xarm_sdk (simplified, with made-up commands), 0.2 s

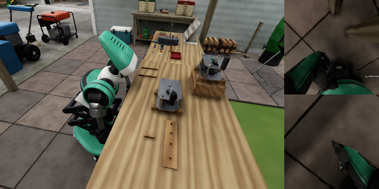R 375 -142 104, 2 75 -66, 13 -65 -75, 27, tips 55 104 74, 26 141 100, 4 151 106, -17 145 97, -40 123 85. L 179 375 271, 0 -88 -47, 0 -47 88, 21, tips 17 -22 107, 17 -72 108, 6 -44 74, -10 -40 66, -22 -39 59. Base. Camera 523 -846 1447, -12 77 -62, 98 19 5
right.set_servo_cartesian([374.7, -141.8, 103.8, -131.3, -6.4, 3.9])
right.set_gripper_position(237)
right.move_thumb(55.4, 103.9, 74.1)
right.move_index(26.5, 140.7, 100.5)
right.move_middle(4.4, 150.6, 105.7)
right.move_ring(-17.3, 145.0, 97.3)
right.move_little(-39.9, 122.7, 84.9)
left.set_servo_cartesian([178.7, 375.5, 271.2, 118.1, -0.1, 0.1])
left.set_gripper_position(187)
left.move_thumb(17.2, -21.9, 106.9)
left.move_index(16.7, -72.2, 107.7)
left.move_middle(6.5, -43.7, 73.8)
left.move_ring(-10.1, -39.8, 65.8)
left.move_little(-21.6, -39.4, 59.4)
base.move(0.0, 0.0, 0.0)

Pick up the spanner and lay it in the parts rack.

right.set_servo_cartesian([374.8, -141.8, 103.5, -131.3, -6.4, 3.9])
right.set_gripper_position(238)
right.move_thumb(55.4, 103.8, 74.2)
right.move_index(27.2, 143.4, 96.9)
right.move_middle(4.4, 153.6, 101.4)
right.move_ring(-17.2, 145.2, 97.1)
right.move_little(-40.0, 122.8, 84.8)
left.set_servo_cartesian([178.6, 375.5, 271.2, 118.1, -0.1, 0.1])
left.set_gripper_position(183)
left.move_index(16.3, -71.5, 107.7)
left.move_middle(6.5, -43.6, 73.7)
left.move_ring(-10.1, -39.6, 66.2)
left.move_little(-21.4, -39.4, 58.6)
base.move(-0.2, 0.1, 0.0)
